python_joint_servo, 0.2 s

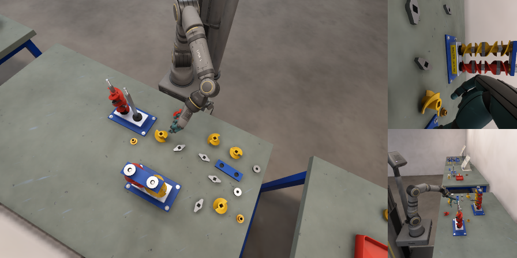R joints -32 3 12 110 -57 64 46, 434 154 851, 11 -61 -79, 99 17 0, 36, tips 12 6 104, 12 72 105, 5 37 62. Torso joints 314. Base. Camera 707 327 1502, -41 -12 -90, -44 90 8
arm.servo_j([-0.558, 0.052, 0.208, 1.916, -0.998, 1.110, 0.811])
arm.gripper.move(0.036)
arm.move_thumb(0.012, 0.006, 0.104)
arm.move_index(0.012, 0.072, 0.105)
arm.move_middle(0.005, 0.037, 0.062)
torso.move(0.314)
base.move(0.000, 0.000, 0.000)

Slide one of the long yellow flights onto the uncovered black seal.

arm.servo_j([-0.622, 0.054, 0.276, 1.907, -1.005, 1.044, 0.752])
arm.move_thumb(0.013, 0.006, 0.104)
